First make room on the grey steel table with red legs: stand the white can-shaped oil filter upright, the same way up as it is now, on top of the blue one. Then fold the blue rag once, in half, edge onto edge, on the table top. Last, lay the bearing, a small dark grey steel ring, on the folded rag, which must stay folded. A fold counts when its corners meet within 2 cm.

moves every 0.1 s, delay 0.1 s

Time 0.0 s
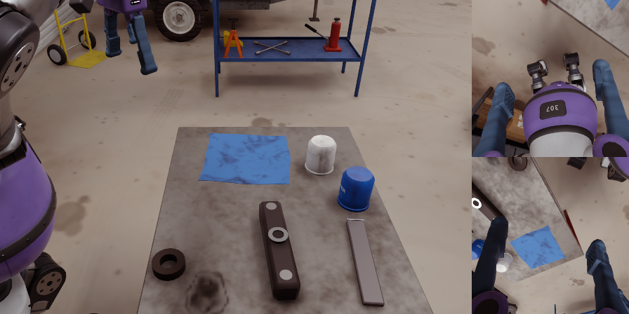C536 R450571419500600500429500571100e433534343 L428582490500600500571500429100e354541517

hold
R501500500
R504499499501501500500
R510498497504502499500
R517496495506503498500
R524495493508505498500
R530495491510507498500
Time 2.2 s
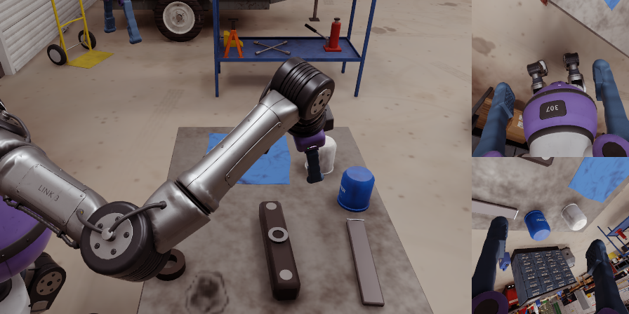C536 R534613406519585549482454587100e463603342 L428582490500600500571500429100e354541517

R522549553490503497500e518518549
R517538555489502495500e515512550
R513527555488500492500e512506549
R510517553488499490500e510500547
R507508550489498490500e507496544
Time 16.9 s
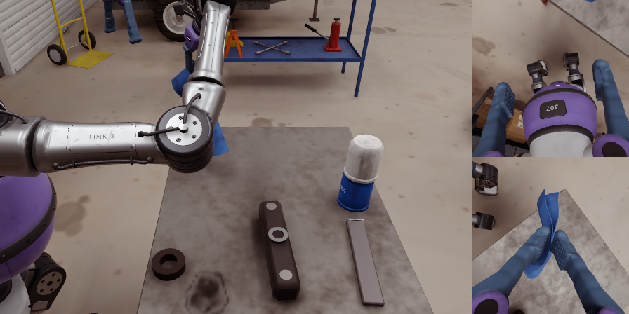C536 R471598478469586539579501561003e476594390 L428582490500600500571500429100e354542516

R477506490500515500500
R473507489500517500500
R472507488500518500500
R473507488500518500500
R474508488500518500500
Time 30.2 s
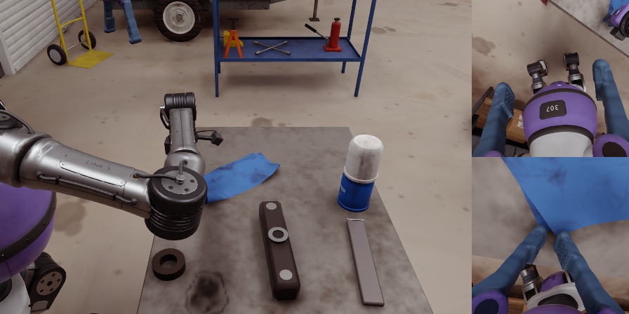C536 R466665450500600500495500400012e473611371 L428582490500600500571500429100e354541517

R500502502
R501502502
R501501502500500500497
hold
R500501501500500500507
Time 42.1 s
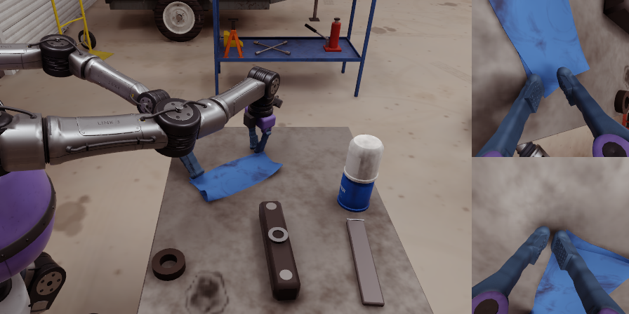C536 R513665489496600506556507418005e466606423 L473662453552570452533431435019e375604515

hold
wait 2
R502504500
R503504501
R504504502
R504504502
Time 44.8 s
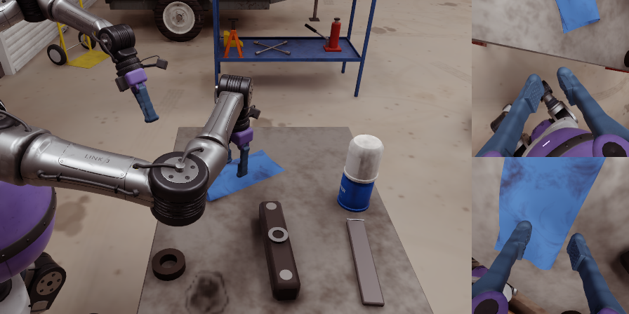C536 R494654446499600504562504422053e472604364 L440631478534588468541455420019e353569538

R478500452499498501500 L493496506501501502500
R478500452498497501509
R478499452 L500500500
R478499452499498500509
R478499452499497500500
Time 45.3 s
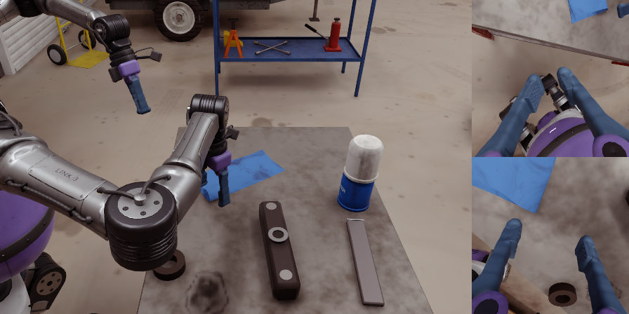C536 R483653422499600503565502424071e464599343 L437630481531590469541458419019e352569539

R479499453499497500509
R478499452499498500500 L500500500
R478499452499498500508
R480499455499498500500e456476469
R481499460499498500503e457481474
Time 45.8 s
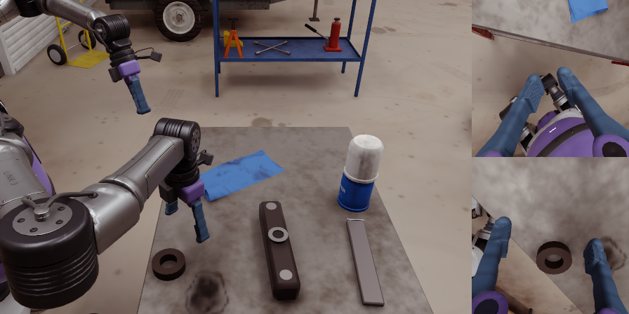C536 R470652396501600501569500427097e443585321 L437630481531590469541458419019e352569539

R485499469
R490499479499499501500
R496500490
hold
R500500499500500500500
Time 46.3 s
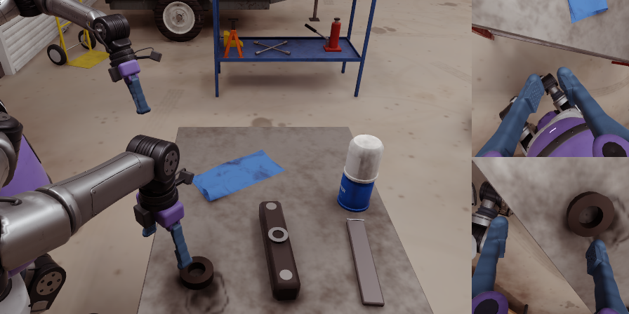C536 R463652381500600500570500429100e427577312 L437630481531590469541458419019e352569539

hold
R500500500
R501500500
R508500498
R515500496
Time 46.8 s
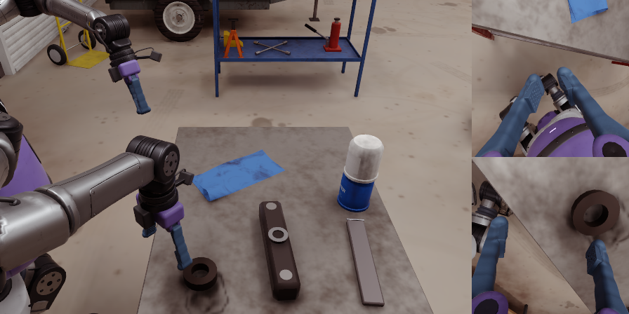C536 R464652381500600500571500429100e427577312 L437630481531590469541458419019e352569539

R525499493
R532499491
R530504492
R522511494499499500500
R512518497
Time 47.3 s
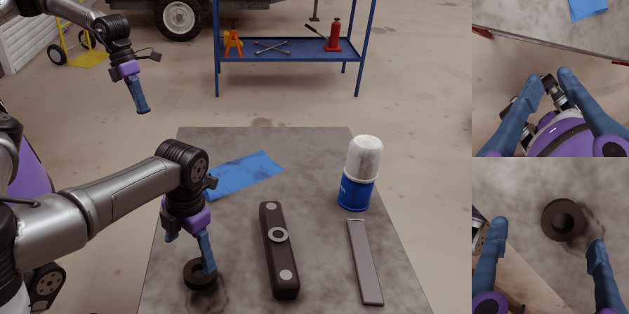C536 R477652377500600501570500429100e431579314 L437630481531590469541458419019e352568539

R504523499
R500522500
R500517499
R500509500
R500503500
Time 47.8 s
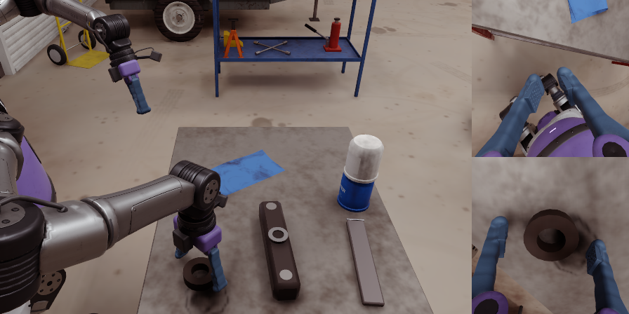C536 R480663376500600500571500430100e436580316 L437630481531590469541458419019e352568539

hold
R500500500500500500460
R500500500500500500460
R500500500500500500460
R500500500500500500460
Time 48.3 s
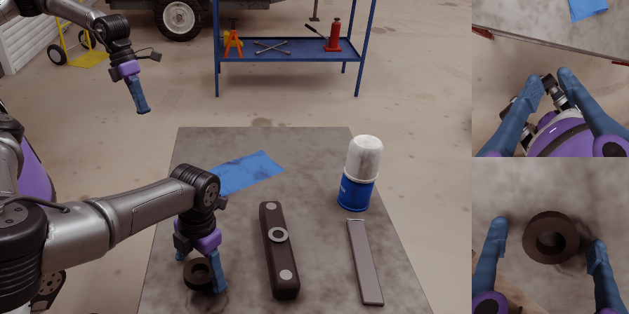C536 R480664377500600500571500430086e436580316 L437630481531590469541458419019e352569539

R500500500500500500477
hold
hold
hold
R501492506e501504500
R502483514501501500500e504506502
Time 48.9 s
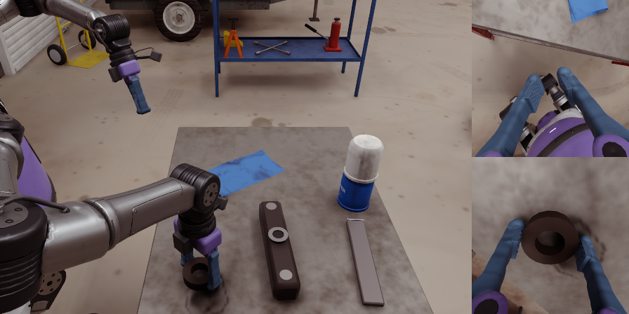C536 R480664376500600499571500430066e436580316 L437630481531590469541458419019e352569539

R505476525e513510507
R508474535e523516513
R511481545
R512490550
R512496553
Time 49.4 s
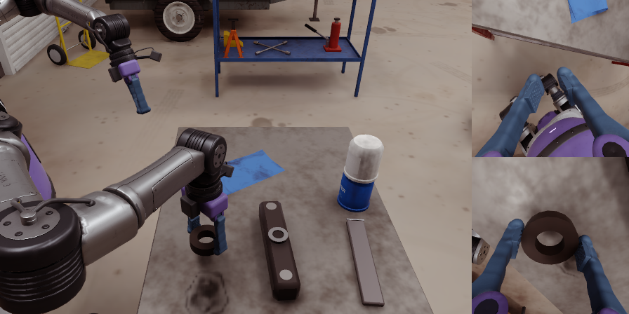C536 R483653392500600500570500429066e446587322 L437630481531590469541458419019e352568539

R511499553
R512500553
R512499553
R512499553
R512499553
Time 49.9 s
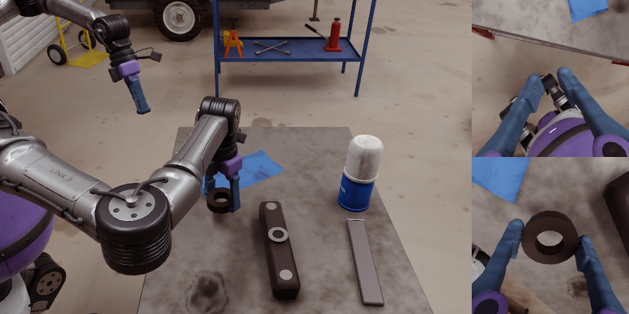C536 R491652424499600500570500429066e468601351 L437630481531590469541458419019e352568539

R512501553
R512505552
R511511548
R510515542
R507514531
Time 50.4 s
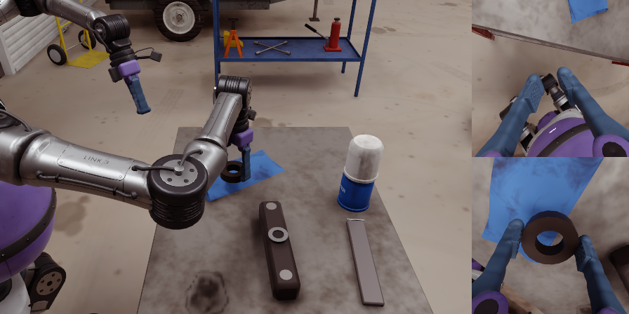C536 R497656452499600500570500429066e475608378 L437630481531590469541458419019e352568539

R505511520
R503505509
hold
hold
hold
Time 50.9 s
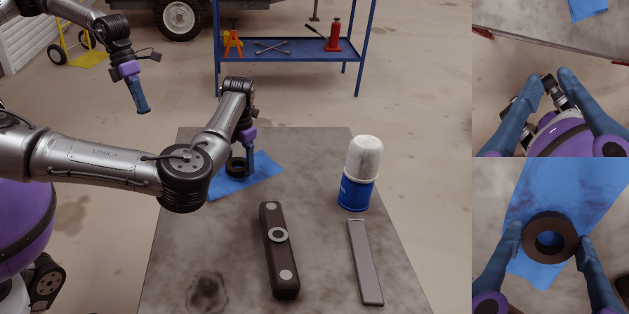C536 R499659460500600500570500429066e475609383 L437630481531590469541458419019e352568539

hold
R500505499
R500510499
R500510499
R500507500500500500526
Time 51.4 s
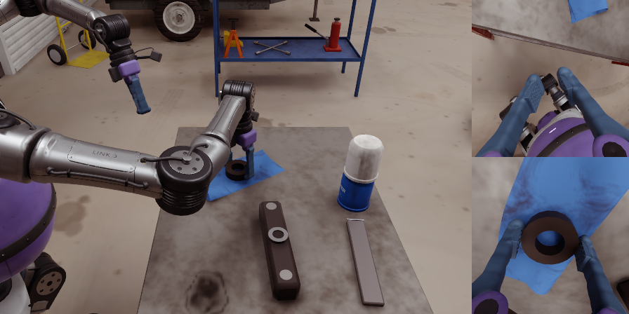C536 R499662459500600500570500429066e474610383 L437630481531590469541458419019e352568539

R500503500
hold
hold
R500499500
R500492500
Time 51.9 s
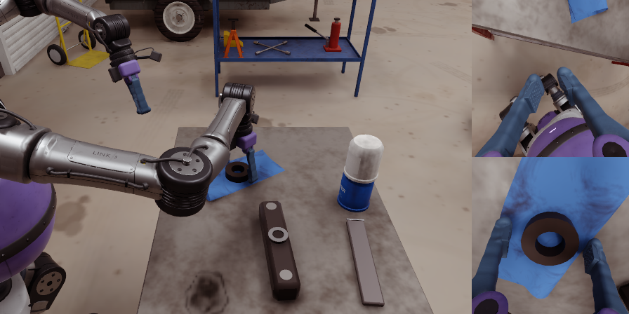C536 R499663459500600500570500429092e474610383 L437630481531590469541458419019e352568539

R500482500
R500470500
R500462500
R500459500
R500461500
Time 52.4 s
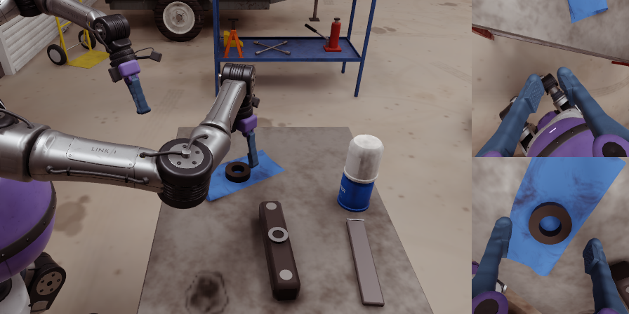C536 R499647459500600501570500429092e475604383 L437630481531590469541458419019e352568539

R500470500
R500480500
R500491500
hold
hold
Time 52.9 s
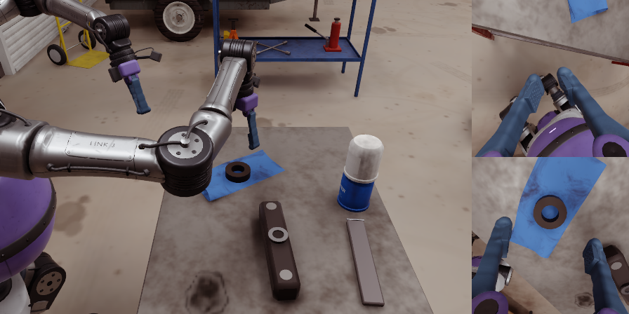C536 R499637459500600500570500429092e476601385 L437630481531590469541458419019e352568539

R500500500
L500500500500500500540
L500500500500500500540
L500500500500500500540
L500500500500500500540
L500500500500500500540
L500500500500500500538
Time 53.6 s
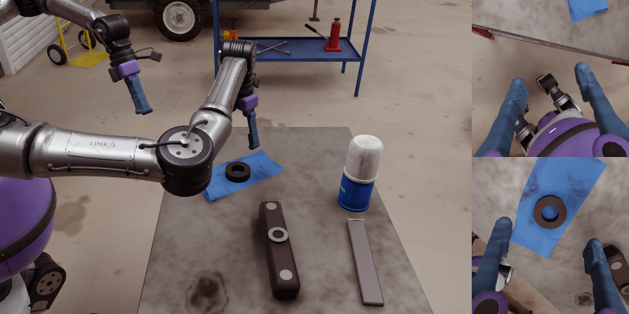C536 R499637459500600500570500429092e476601385 L437630481531590469541458419081e352568539

hold
hold
hold
hold
hold
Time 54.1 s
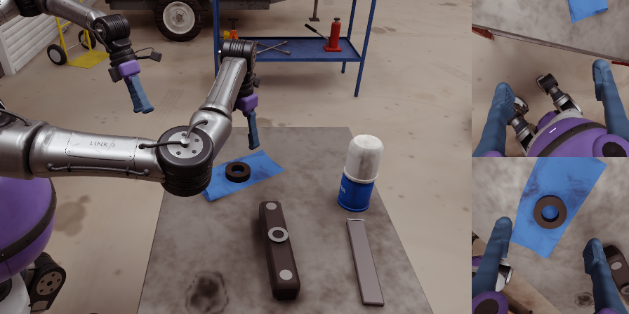C536 R499637459500600500570500429092e476601385 L437630481531590469541458419099e352568539

hold
hold
hold
hold
hold
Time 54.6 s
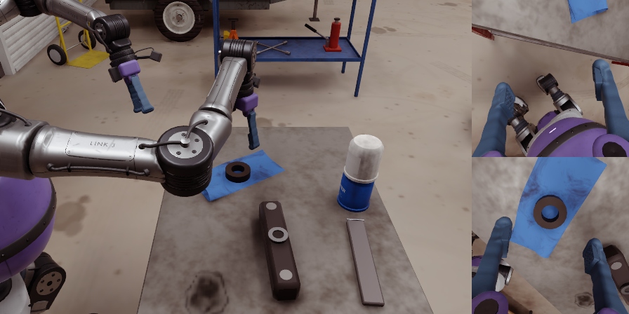C536 R499637459500600500570500429092e476601385 L437630481531590469541458419099e352568539

done
